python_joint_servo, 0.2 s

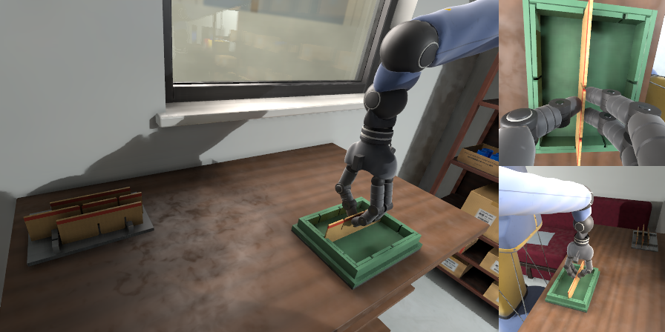R joints 119 48 -122 134 -71 13 -6, 528 -250 77, -10 0 -100, -99 3 10, 0, tips 0 -11 175, 15 12 177, -15 11 177. Torso joints 629. Camera 264 282 447, 70 -54 -46, -56 -82 11
arm.servo_j([2.083, 0.842, -2.122, 2.343, -1.244, 0.228, -0.108])
arm.gripper.move(0.000)
arm.move_thumb(0.000, -0.011, 0.175)
arm.move_index(0.015, 0.012, 0.177)
arm.move_middle(-0.015, 0.011, 0.177)
torso.move(0.629)

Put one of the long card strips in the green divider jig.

arm.servo_j([2.083, 0.843, -2.122, 2.344, -1.244, 0.227, -0.108])
arm.gripper.move(0.012)
arm.move_thumb(0.000, -0.018, 0.176)
arm.move_index(0.015, 0.018, 0.177)
arm.move_middle(-0.015, 0.018, 0.178)
